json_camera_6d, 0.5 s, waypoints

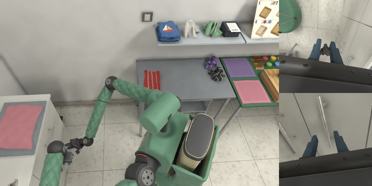R -603 446 1698, -92 30 27, -39 -53 -75, 42. L -436 416 1226, -3 61 79, -100 -5 0, 23. Base. Camera 2120, 3 -61 -79
{"right": {"position": [-0.603, 0.446, 1.698], "rotation": [0.084, 0.791, -0.606, -0.394, -0.532, -0.750], "gripper": 0.042}, "left": {"position": [-0.436, 0.416, 1.226], "rotation": [-0.043, 0.794, -0.607, -0.999, -0.052, 0.002], "gripper": 0.023}, "base": [0.000, 0.000, 0.000]}

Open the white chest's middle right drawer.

{"right": {"position": [-0.664, 0.464, 1.712], "rotation": [0.084, 0.792, -0.605, -0.396, -0.531, -0.749], "gripper": 0.032}, "left": {"position": [-0.436, 0.416, 1.226], "rotation": [-0.043, 0.794, -0.607, -0.999, -0.053, 0.002], "gripper": 0.023}, "base": [0.000, 0.000, 0.000]}
